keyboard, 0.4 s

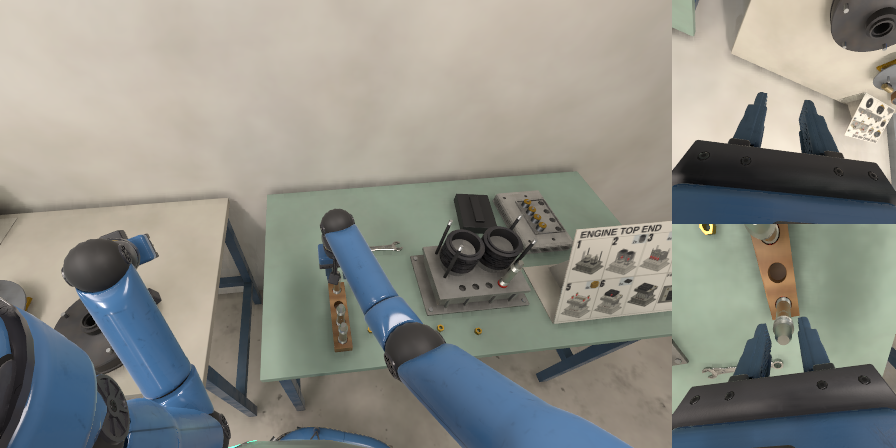R 2 795 445, 0 100 0, -99 0 -10, 34. L -412 557 362, -34 74 58, -86 0 -51, 40. Base. Camera 924, 0 79 62, 100 0 0

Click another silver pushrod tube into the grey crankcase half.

R> f1 s1 x34
